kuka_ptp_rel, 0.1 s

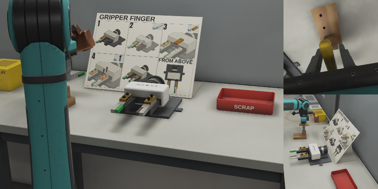R joints -23 2 98 0 80 36, 629 235 104, 0 0 -100, 24 97 0, 40. Base. Camera -666 -395 536, 91 25 -34, 26 -97 -2

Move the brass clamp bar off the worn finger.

PTP_REL {A1 0.12, A2 -0.49, A3 -1.04, A4 -0.42, A5 1.00, A6 -0.32}
